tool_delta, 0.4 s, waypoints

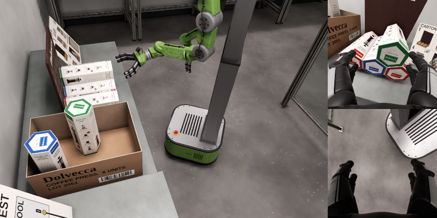R 305 1191 1666, 40 92 -1, -73 31 -61, 126, tips 18 -74 147, 18 74 147, -18 74 147, -18 -74 147. L -205 908 1227, -88 28 -40, -45 -18 87, 121, tips 19 68 147, 18 -68 147, -18 -69 147, -18 69 147. Base. Camera 1821, 3 72 70, 100 -5 0

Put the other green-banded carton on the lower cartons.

R500500500i500500500m500500500r500500500 L543467493528486457499t500501500i500500500m500500500r500499500 B500500500
